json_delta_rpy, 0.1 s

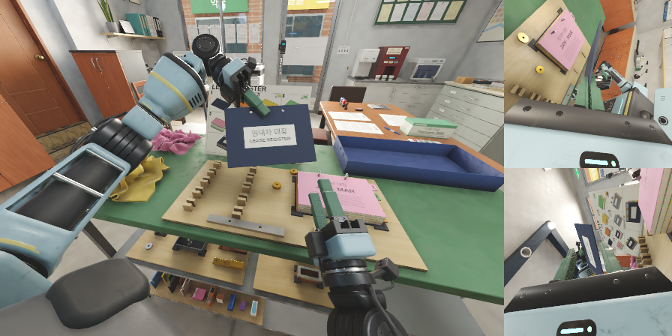R 504 62 148, 78 54 32, 25 20 -95, 45. L 597 242 254, -6 -84 -54, -58 -41 71, 2. Base. Head 32 35. Camera 227 46 379, 70 43 -57, 53 -85 0

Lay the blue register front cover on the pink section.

{"right": {"position": {"x": -7.9, "y": 6.8, "z": 6.1}, "rotation": {"roll": 1.6, "pitch": -2.7, "yaw": 1.5}, "grip": 0.37}, "left": {"position": {"x": -6.1, "y": -13.0, "z": 0.2}, "rotation": {"roll": -1.9, "pitch": 3.4, "yaw": 1.5}, "grip": 0.00}}
